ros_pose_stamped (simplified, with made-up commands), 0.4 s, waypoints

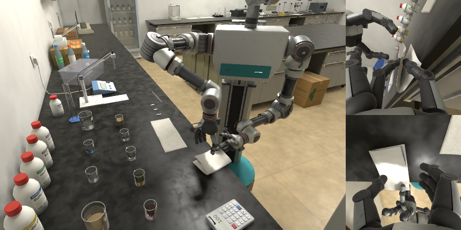R 527 -153 83, -1 -1 -100, -76 -65 1, 73, tips 0 -47 145, 23 44 147, 0 44 146, -23 45 147. L 482 -98 29, 70 -72 0, -21 -20 -96, 0, tips 0 7 146, 23 -91 138, 0 -9 148, -23 -90 138. Base. Camera 1310 -126 706, -84 -20 -51, -22 97 -1
right_pose: {position: {x: 0.5269, y: -0.1526, z: 0.0832}, orientation: {x: 0.909, y: -0.417, z: -0.001, w: 0.005}}
right_gripper: {position: 0.0728}
right_thumb: {thumb_x: 0.0000, thumb_y: -0.0465, thumb_z: 0.1449}
right_index: {index_x: 0.0230, index_y: 0.0442, index_z: 0.1467}
right_middle: {middle_x: 0.0000, middle_y: 0.0440, middle_z: 0.1463}
right_ring: {ring_x: -0.0230, ring_y: 0.0446, ring_z: 0.1469}
left_pose: {position: {x: 0.4822, y: -0.0978, z: 0.0287}, orientation: {x: -0.360, y: 0.608, z: -0.687, w: 0.168}}
left_gripper: {position: 0.0000}
left_thumb: {thumb_x: 0.0000, thumb_y: 0.0070, thumb_z: 0.1463}
left_index: {index_x: 0.0230, index_y: -0.0909, index_z: 0.1379}
left_middle: {middle_x: 0.0000, middle_y: -0.0094, middle_z: 0.1482}
left_ring: {ring_x: -0.0230, ring_y: -0.0902, ring_z: 0.1381}
base: {forward: 0.0000, left: 0.0000, turn_left: 0.000}

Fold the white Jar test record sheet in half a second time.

right_pose: {position: {x: 0.5489, y: -0.1372, z: 0.0799}, orientation: {x: 0.772, y: -0.636, z: 0.001, w: 0.002}}
right_gripper: {position: 0.0731}
right_thumb: {thumb_x: 0.0000, thumb_y: -0.0460, thumb_z: 0.1454}
right_index: {index_x: 0.0230, index_y: 0.0439, index_z: 0.1464}
right_middle: {middle_x: 0.0000, middle_y: 0.0443, middle_z: 0.1463}
right_ring: {ring_x: -0.0230, ring_y: 0.0452, ring_z: 0.1466}
left_pose: {position: {x: 0.4825, y: -0.0978, z: 0.0283}, orientation: {x: -0.360, y: 0.608, z: -0.687, w: 0.168}}
left_thumb: {thumb_x: 0.0000, thumb_y: 0.0006, thumb_z: 0.1437}
left_index: {index_x: 0.0230, index_y: -0.0908, index_z: 0.1380}
left_middle: {middle_x: 0.0000, middle_y: 0.0008, middle_z: 0.1444}
left_ring: {ring_x: -0.0230, ring_y: -0.0909, ring_z: 0.1374}
base: {forward: -0.0001, left: -0.0001, turn_left: 0.000}
